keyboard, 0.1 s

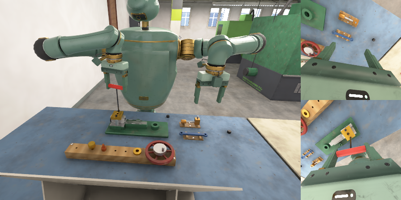R -149 263 616, -1 100 -1, -91 -1 41, 79. L 249 285 552, 0 100 0, 100 0 10, 90. Base. Camera 473, 1 46 89, 100 -2 0

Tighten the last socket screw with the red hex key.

R> a1 s1 e13 x9
